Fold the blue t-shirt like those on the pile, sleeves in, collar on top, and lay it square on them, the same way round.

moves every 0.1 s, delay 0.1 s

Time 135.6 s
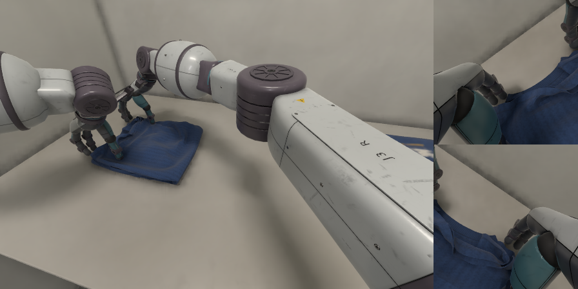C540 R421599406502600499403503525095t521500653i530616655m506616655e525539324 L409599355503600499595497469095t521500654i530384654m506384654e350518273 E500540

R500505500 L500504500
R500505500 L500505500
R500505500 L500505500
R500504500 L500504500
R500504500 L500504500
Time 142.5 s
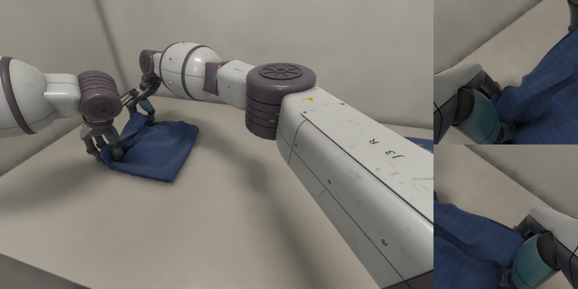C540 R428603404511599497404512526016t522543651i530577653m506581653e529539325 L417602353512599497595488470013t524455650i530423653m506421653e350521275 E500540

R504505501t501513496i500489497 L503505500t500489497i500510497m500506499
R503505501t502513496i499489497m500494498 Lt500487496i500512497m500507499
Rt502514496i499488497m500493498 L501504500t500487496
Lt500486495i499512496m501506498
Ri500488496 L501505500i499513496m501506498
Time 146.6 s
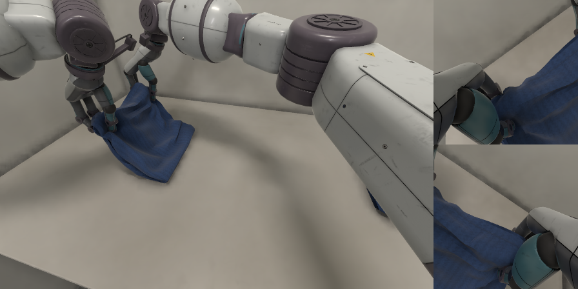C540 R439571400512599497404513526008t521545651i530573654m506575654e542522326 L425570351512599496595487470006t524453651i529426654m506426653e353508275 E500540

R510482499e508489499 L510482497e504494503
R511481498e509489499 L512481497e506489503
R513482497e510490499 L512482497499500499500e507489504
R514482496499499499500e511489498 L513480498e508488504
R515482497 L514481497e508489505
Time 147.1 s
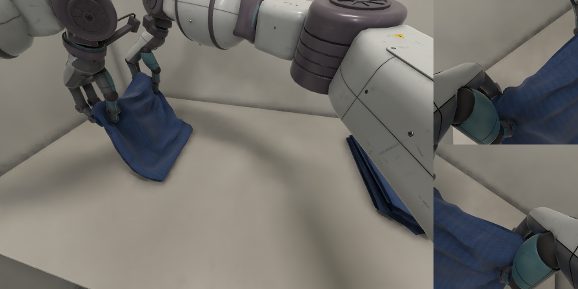C540 R445562399513599497404513526008t521545651i530573654m506575654e548517325 L431561349513599496594486470006t524453651i529425654m506426653e357504277 E500540

R515482496 L516482495500500499500
R517481496500500499500 L518482495
R519483494 L520483494499500499500
R520483494499500498500 L521482495499500498500
R522482495t502518494 L522482495
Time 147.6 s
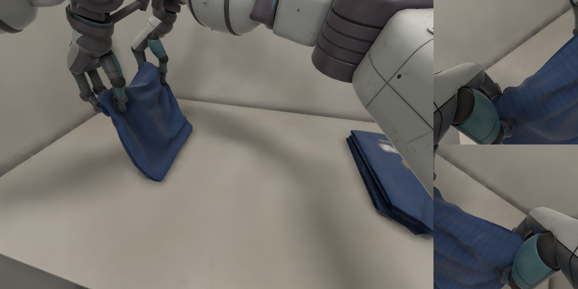C540 R454553397514599496404515525008t521545651i530573654m506575654e555511324 L440552347514599495594485470006t524453651i529426654m506426653e361499280 E500540

R521484494499500498500 L522483495499500499500e514486507
R523484494e519489496 L522483494499500499500e514485506
R523484495m501493497e519489495 L521484494e513487506
R523482497500501500500 L521484495500501499500e513488507
R522486496 L520485496
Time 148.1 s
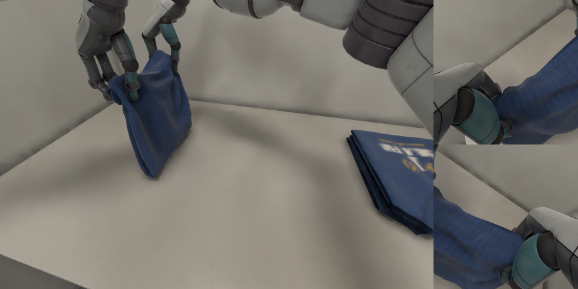C540 R465544394516599496405517525008t521545651i530573654m506575654e565506322 L451543344516599494594483470006t524453651i529426654m506426653e368492283 E500540

R523487496500502499500 L520486497500502500500
R524488496499503499500 L519487497500503500500
R524486496499504500500 L518488498500504500500
R522487496500504500500 L515488499500504500500
R520488496500504500500 L513488500500504500500
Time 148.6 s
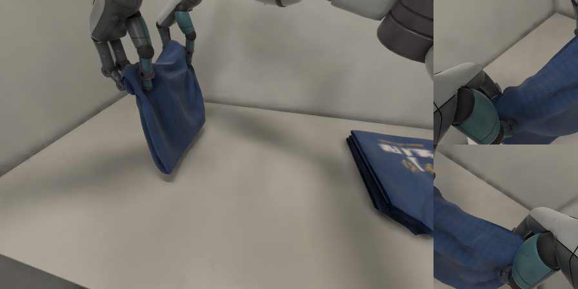C540 R477537392516599495406517530008t521545651i530573654m506575654e576503319 L461537343516599494592483466006t524453651i529426654m506426653e375487287 E500540

R519488497500504500500e517491493 L511489500500504499500
R520488498500505500500e517491492 L511489500500504499500
R519488498500505500500e516492492 L510489501500505500500e508492500
R518490498499505501500e515495493 L509489502500506501500
R517488499500505501500 L507488503501506501500
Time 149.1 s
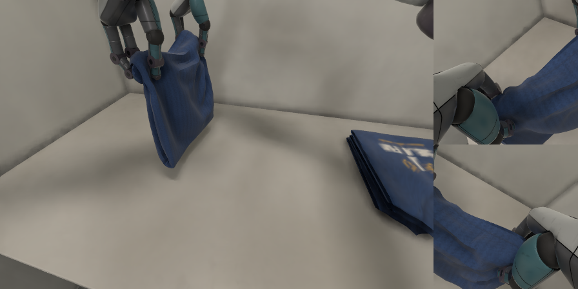C540 R487531390516599493409517538008t521545651i530573654m506575654e585499316 L467530343515598492589483458006t524453651i529426654m506426653e379483288 E500540

R516490498500506500500 L506490503501506501500
R515492498500506500500 L506491503501506500500
R514491499500506501500 L506491504500506500500
R514492500501506501500 L505492504500506501500
R513492500501506501500 L504493505501506501500
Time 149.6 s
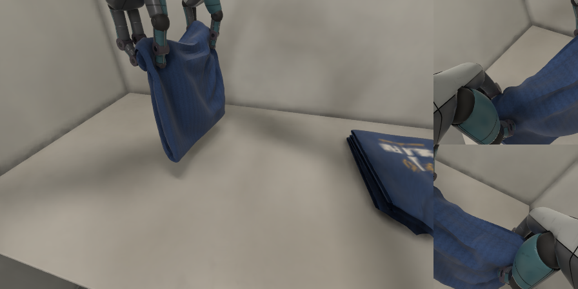C540 R495526389513599492413516547008t520546651i530572654m506575654e593496312 L470525344513599491584484449006t524453651i529426654m506427653e382481289 E500540

R512493499500506501500 L503493505501505500500
R510493499500505500500 L502493505501505500500
R509495500501505500500e508493494 L502494504501505501500
R507496500501505500500 L502496504500505501500
R506496500 L501497502
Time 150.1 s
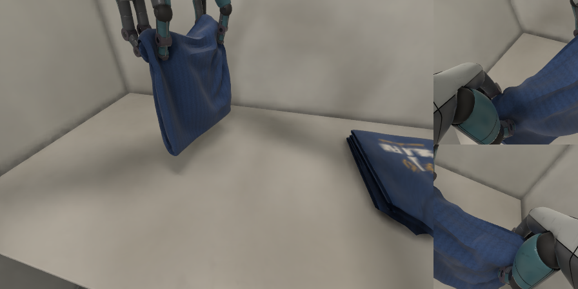C540 R501523389512599492418514556008t520546651i530572654m506575654e598494309 L472522347511599491579486441006t524453651i529426654m506427653e383480289 E500540

hold
hold
hold
hold
hold
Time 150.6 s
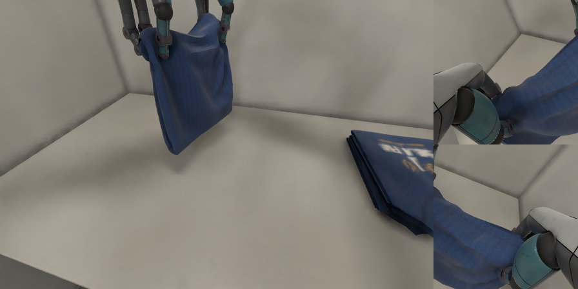C540 R502523389512599492419514557008t520546651i530572654m506575654e599493308 L472522347511599491578486440006t524453651i529426654m506427653e384480289 E500540

R500500500
hold
hold
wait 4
B499502495
B499505482
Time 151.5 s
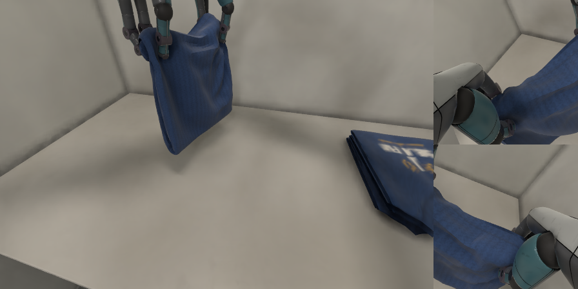C540 R502523389512599492419514557008t520546651i530572654m506575654e599493308 L472522347511599491579486440006t524453651i529426654m506427653e383480289 E500540

B498510465
R501499500500500501500 B497515450
B496520439
B496522431
B496523427
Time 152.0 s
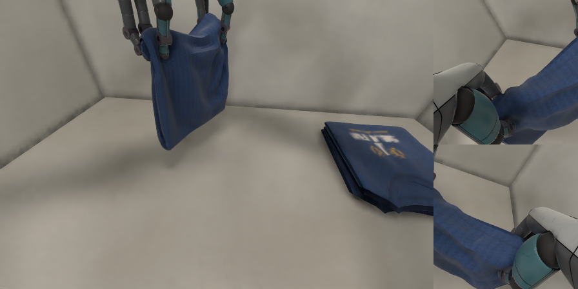C540 R502523389511599492419514557007t519546651i530572654m506575654e599494308 L472522347511599491578486440006t525453651i529426654m506427653e383480289 E500540

B496522428
B496521433
Ri499486495 B496518442
B497514454
Rm500492497 B498509470
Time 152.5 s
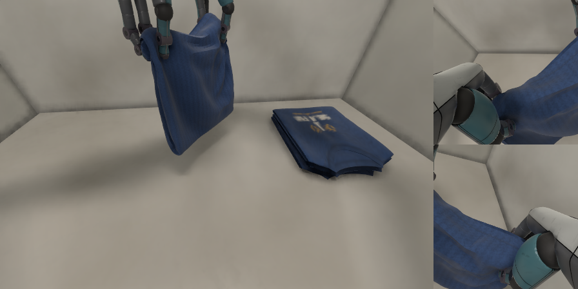C540 R502523389511599492419513557007t519546651i530572654m506575654e599494308 L472522347511599491579486440006t525453651i529426654m506427653e383480289 E500540

Rt505519493 B499504486
hold
hold
Rt506519494
hold
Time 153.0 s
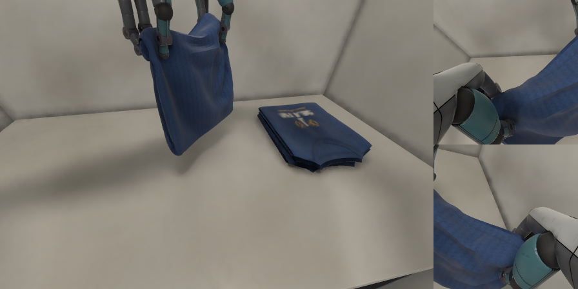C540 R502523389511599492419514557007t518545651i529572654m506575654e599494308 L472522347511599491579486440006t525453651i529426654m506427653e383480289 E500540

hold
Ri500486495
Rt506520493m500491497 E487499
E462497
E430495
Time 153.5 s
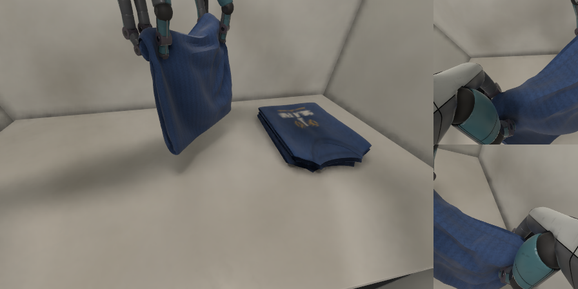C540 R500523389511599492418514556007t518546652i529572654m506575654e599494309 L471522347511599491579486440006t525453651i529426654m506427653e383480289 E500540

E407493
Ri500485495 E404493
E423495
hold
Rm500491496
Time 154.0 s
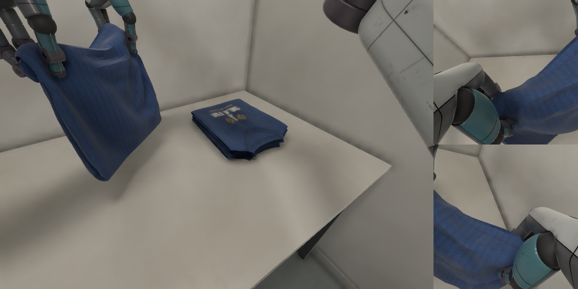C538 R436523376513599497403514519007t518545652i530571654m506575654e558494341 L426523325514599496596486477006t525453651i529426654m506427653e368481236 E476538

Rt505521493
hold
hold
Rm501490497
hold
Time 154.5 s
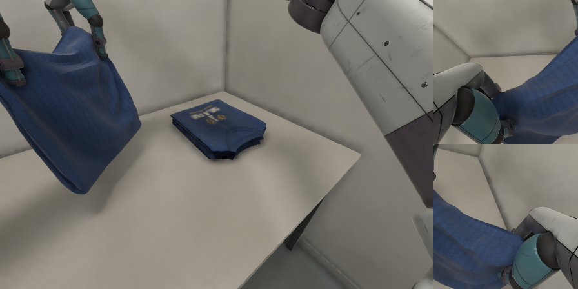C538 R425523370514599498402514512007t518545652i531571654m505575654e549494345 L419523319514599497598486484006t525453651i529426654m506427653e368481227 E472538

R501500502 L501500502
R504499505500502500500t505522492i499485494 L504500505501502501500
R507499509500503501500 L506500508501503501500
R510499511501503501500 L507499510500503501500
R512499512501503501500 L506499512500503501500
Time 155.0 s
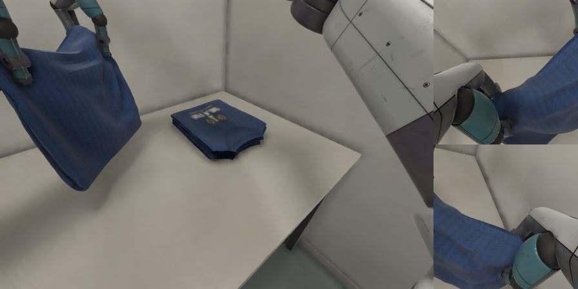C538 R427523373513599498402513514007t518545652i531571654m506574655e551495345 L420523321513599497597487481006t525453651i529426654m506427653e369481228 E472538

R513498512500504501500 L506499513501504501500
R513499512500505501500 L506499513501504501500
R513499512500505501500e514499500 L507499514500505501500
R515499513501504501500e514498499 L507499516501505502500
R516499515501504502500e516500499 L507499517501505502500
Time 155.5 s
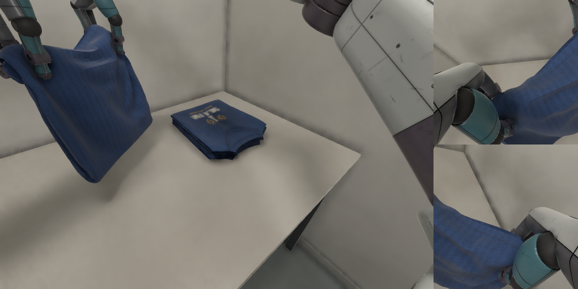C538 R434523379511599497403511522007t518545652i531571654m506574655e557496346 L423523329511599496596489474006t525453651i529426654m506427653e372481234 E472538

R517501516500505502500 L508501517501505502500
R517498517500505502500 L508499519501505501500e509496512
R517499516501505501500 L508500519501505501500
R518499516501506501500 L509499519501505502500
R519500517501506502500 L509500519501505502500
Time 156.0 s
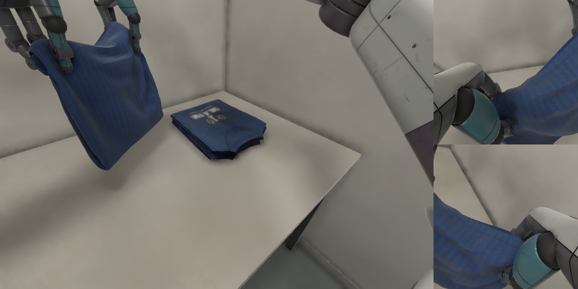C538 R442523387508600498405508530007t518545652i531571654m506574655e565496345 L427522338508600497594492466006t525453651i529426654m506427653e376479240 E472538

R518500518501506502500 L510499521501506502500
R519500518501506502500e516502499 L509499522501506502500
R519500518501506502500e515501499 L509499523502506502500
R520499519501505502500e515501498 L509499522502506502500
R520500518501505502500 L510499522502506502500e512498513
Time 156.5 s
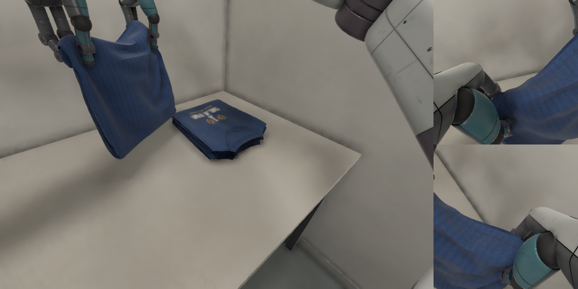C538 R452523397504600498408504540007t517545652i531571654m506575655e573498345 L432522349504600497590495456006t525453651i529426654m506427653e382479248 E472538

R520500518501506502500 L510500523502506502500e512499513
R520500519501506502500 L511500524502506502500e512499514
R521501519501506502500 L511502524502506502500e512502515
R521500519502506502500 L510500524502506502500e512502514
R520501518502507502500 L510501523502506501500e511503514
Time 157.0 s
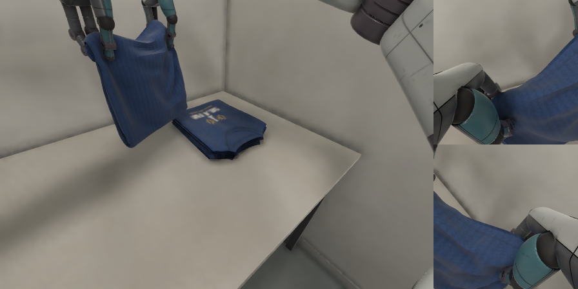C538 R462523407500600499413500549007t517545652i531571654m506575655e581499344 L437522362500600499585500447006t525453651i529426654m506427653e389479256 E472538

R519500518502507502500 L511500523502506502500e512502513
R519500519502506502500 L511500524502506502500e513502514
R520501520502505502500 L511501525502506502500e513503514
R520500521502506502500 L510500526503506502500e513502513
R519501519502506502500 L511501524503506502500e513503513
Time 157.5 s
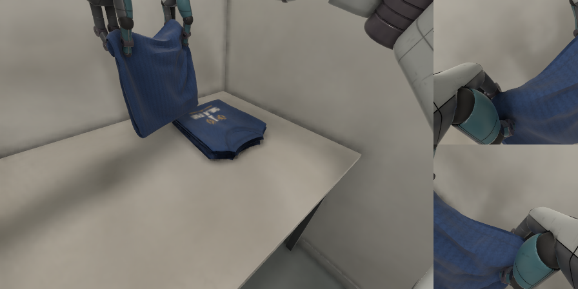C538 R472523417496600503419496558007t517545652i531571654m506575656e588501343 L442522375497600502578504438006t525453651i529426654m506427653e396481263 E472538

R519500518501506502500 L511501524502506502500e513504513
R519499518501506502500 L511501524502505501500e512507515
R518499518502505501500 L511501524502505501500e510514517
R518501517502505501500 L511501523503505502500e509517517
R518501517502505502500 L511503523503505502500
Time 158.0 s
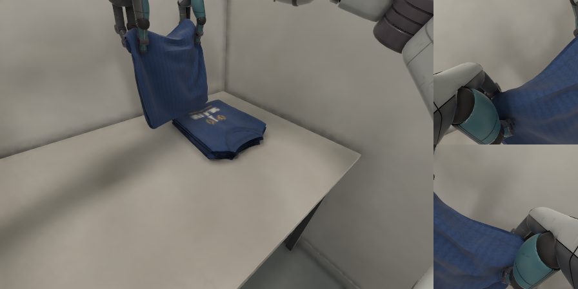C538 R482523426494600505425492566006t516546652i531570654m506575656e593503343 L448523387494600505572507431006t525453651i529426654m506427653e402484271 E472538

R518500517502505502500 L512501522503505501500
R517501516502505501500 L513502521502505501500
R516502515502504501500 L511503520502504502500
R515503515502504501500 L511504520502504502500
R516504515502504501500 L510504519502504501500
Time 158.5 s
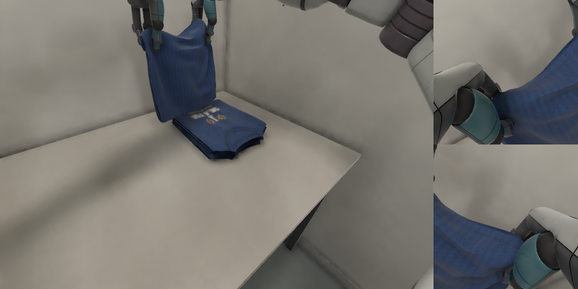C538 R490524435492599509431488571006t516546652i531570654m506575656e596505342 L454524399492599508566512426006t525453651i529426654m506427653e410489279 E472538

R515505514501504501500 L511504519502504501500e514503509
R514506513501504501500 L510504518502503501500e514502508
R512506512502503501500 L510504517502503501500
R512505512502503501500 L509504516502503501500
R511505512501503501500e504501499 L509505515502503501500
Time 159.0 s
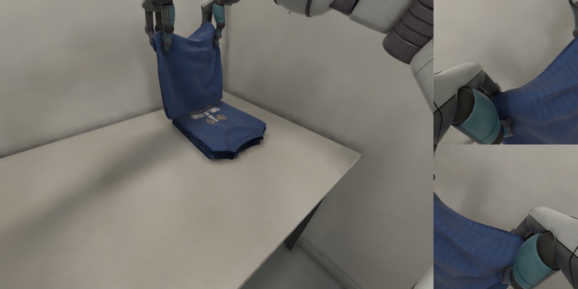C538 R498527442491599512436485575006t516546652i531570654m506575656e599508342 L459527408491599511561514422006t525453651i529426654m506427653e417491284 E472538

R511504511501503501500e504500498 L508504514502503501500
R511503510501502501500e504501499 L508504512502503501500
R510503509501502501500 L507505511e508510507
R508502507501502501500 L505502509501501500500e506509506
R504504503 L503504505
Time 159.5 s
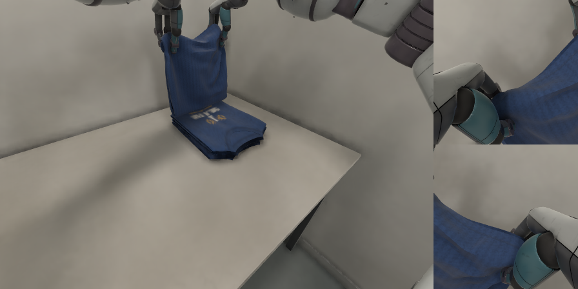C538 R503528448489599513439483577006t516546652i531570654m506575656e601509341 L463528415490599514558517420006t525452651i529426654m506427653e423494288 E472538

L500498502501501500500
hold
hold
hold
hold
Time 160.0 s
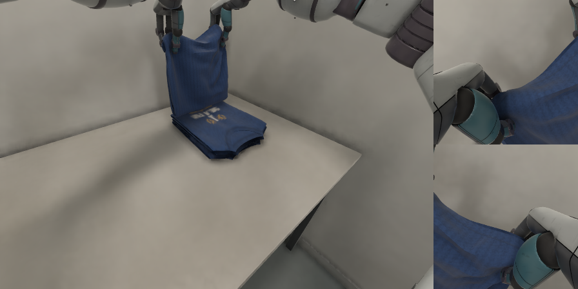C538 R504529448489598514440483578006t516546652i531570654m506575656e602510341 L464528416490599514557517420006t525452651i529426654m506427653e424496289 E472538

hold
hold
R500499500
hold
hold
hold
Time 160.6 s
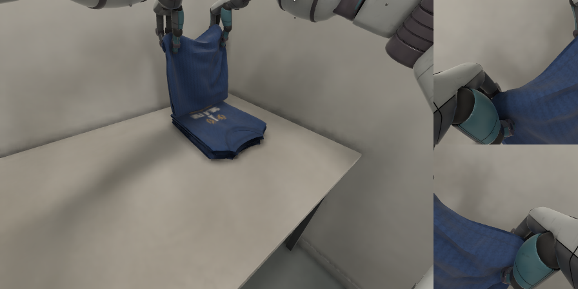C538 R504529448489598514440483578006t516546652i531570654m506575656e602509341 L464529416490599514557517420006t525452651i529426654m506427653e423496289 E472538

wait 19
R499499502501500500500 L498500503501500501500
R497499504 L495501507
R495500507501500501500 L494501510501500502500
R494500510502500501500 L493501510e503508505
R494500512502500501500 L493501510502500501500e501511505
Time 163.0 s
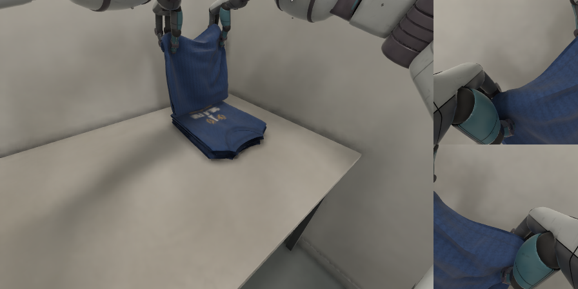C538 R502529450489598515439481577006t516546652i531570654m506575656e600510342 L462529419488598515557519420006t525452651i529426654m506427653e425497290 E472538

R493500512502500502500e490500504 L492501510503500501500e500511505
R492502512502500502500e490501504 L493501510502500502500
R491498512 L493499511502499502500
R492502510502500501500 L494502510
R493504510502500501500 L493504509502500501500
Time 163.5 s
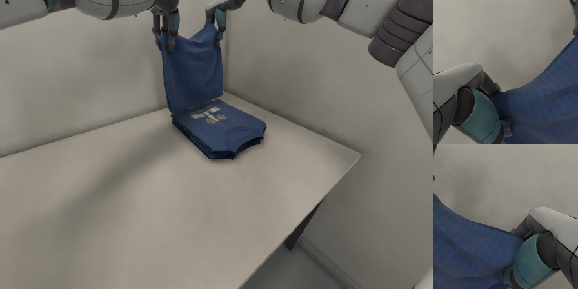C538 R498529457486598517440478577006t516546651i531570654m506575656e594510344 L458529425486597518557523421006t525452651i529426654m506427653e427501292 E472538

R493506510502499501500 L493505509502500501500
R493506509502499501500 L493506508502499501500
R495506507502500501500 L494506507502500501500
R496506505 L496505505502500501500
R499506501501500501500 L499506501
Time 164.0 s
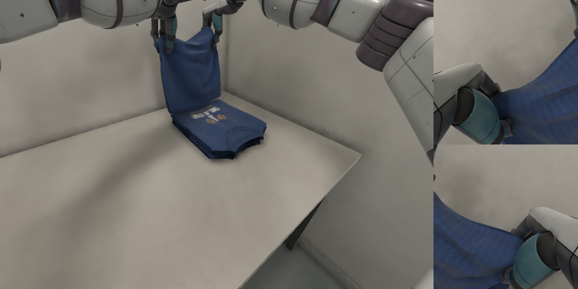C538 R495532461485597520439475575006t516546651i531570654m506575656e590512346 L454532429485597520557526422006t525452651i529425654m506427653e428504293 E472538

R501507497502500502500 L502507497501500501500
R504508495 L504508495
R505508494502500501500 L505508494502500501500
R505508493501500501500 L505508493502500501500
R506508492501500502500e516502495 L505507491502500501500
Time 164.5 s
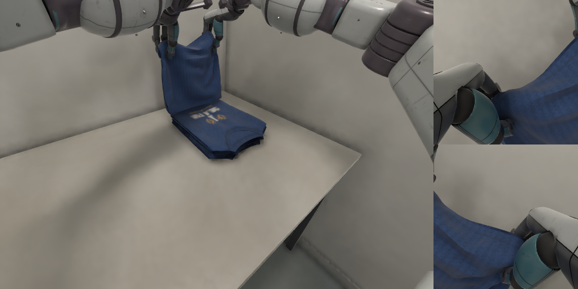C538 R496536460483596523440472574006t516546651i531570654m506575656e594515345 L456536427483596523557528423006t525452651i529425654m506427653e425505293 E472538

R507506491501500502500 L507506490501500502500
R509505489502500501500 L508505490501500502500
R509503488502500501500 L509503489501500501500e492508500
R510504488502500502500 L510504488501500501500
R509504488 L510505488502500501500
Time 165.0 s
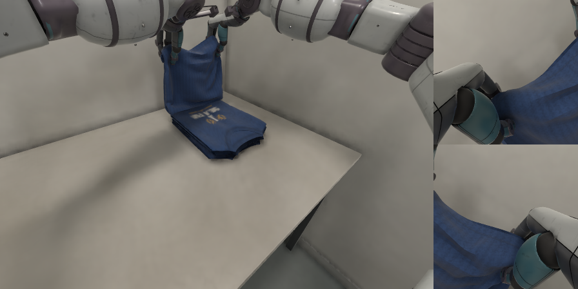C538 R499539455481595526440468574006t516546651i531570654m506575656e603516342 L460539422481595525556532424006t525452651i529425654m506427653e420507292 E472538

R511507487501500501500 L510506487
R511505486501500502500 L511505487501500501500
R511505486502500502500 L510505486501500502500
R511506486 L511506486502500502500
R511507487501500501500 L510507486
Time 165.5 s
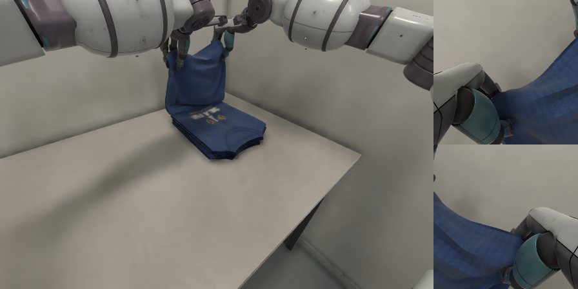C538 R505542448478593529441464572006t516546651i531570654m506575656e614519338 L465542416478593529555536425006t525452651i529425654m506427653e417509291 E472538

R511508487501500502500 L510508486501501501500e495498497
R511508486502500502500 L510508486501501501500
R511508485 L511508486501500501500
R512508485501501501500e518504488 L511508487501500501500
R511510486501501501500e518504488 L511510487501500502500
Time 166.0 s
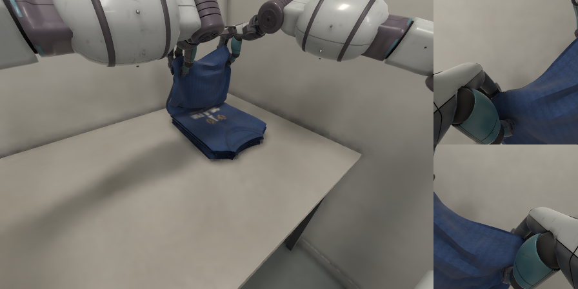C538 R510546441476592531442461572006t516546651i531570654m506575656e624523332 L470546408477592532554539426006t525452651i529425654m506427653e414508290 E472538

R511510487501500502500 L509511488501500502500
R510510487502500502500 L510510488502500501500
R510514487 L510514487501501501500
R509513488501500501500 L510512489501501501500
R510513489501500502500 L509513489501500501500
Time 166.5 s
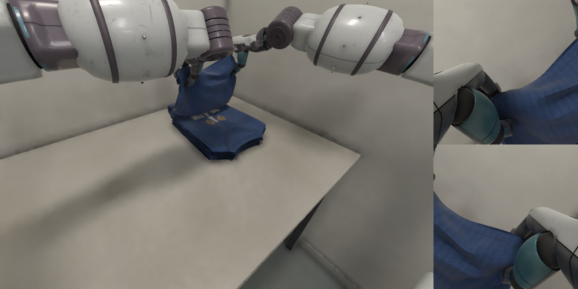C538 R515553434474591534444457571006t516546651i531570654m506575656e633528327 L475553402475590534552543426006t525452651i529425654m506427653e413511290 E472538

R510514489502500502500 L509514489502500501500
R510515489 L509514489502500502500e501503501
R508515489501500501500e512506489 L508514489e502501501
R508515489501500501500 L507514490501500501500e501503501
R507513490502500502500 L507513491501500501500e502504502
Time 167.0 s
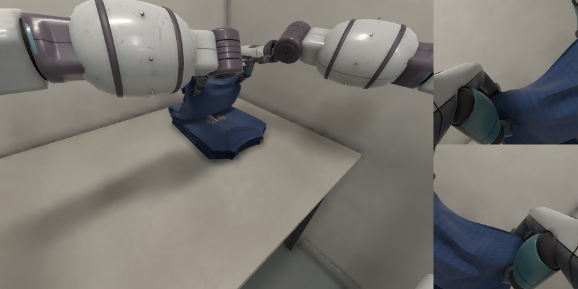C538 R520559428472589536445454570006t516546651i531570654m506575656e640532320 L480559397473589537551546427006t525452651i529425654m506427653e413512290 E472538

R507516491 L507516491501500501500e502507503
R507514492501500501500 L508514492501500501500e503505503
R506516492501500501500 L507516492501500501500e503506503
R507516493 L506516492501500501500
R506515493501500501500 L505515492501500501500
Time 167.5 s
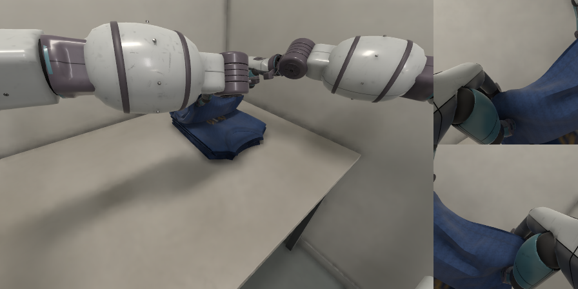C538 R524567424470587539446451569006t516546651i531570654m506575656e645534316 L483567392472587539551548429006t525452651i529425654m506427653e415515292 E472538

R505513493 L504513493501500501500
R504514493 L504514494
R502513494500500501500 L504514495
R502514496 L503514496e503504502
R503513497 L502514497
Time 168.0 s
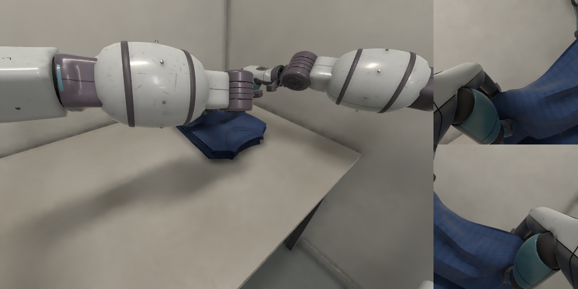C538 R526574420469587539447450568006t516546651i531570654m506575656e648537312 L485574389471587540550550429005t525452651i529425654m506427653e415519293 E472538

R502512497 L502512498
R502513498 L502513498
R501511499 L501511499
R501511500 L501511498
R501510499 L501509498
